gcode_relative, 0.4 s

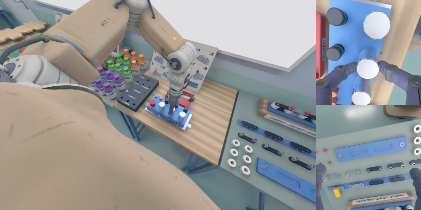R 452 -433 275, 0 0 -100, 0 100 0, 126, tips 0 -74 146, 0 74 147. L 355 222 68, 0 0 -100, -90 -44 0, 26, tips 0 21 145, 0 -22 146. Base. Head 44 55. Camera 69 49 578, 41 40 -82, 70 -72 0

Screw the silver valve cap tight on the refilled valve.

T2 G91 G1 X0.0 Y0.0 Z0.0 A0.0 B0.0 C0.0 S36.2
T2 M100 (thumb) 0.0 16.5 4.7
T2 M100 (index) 0.0 -19.1 6.4
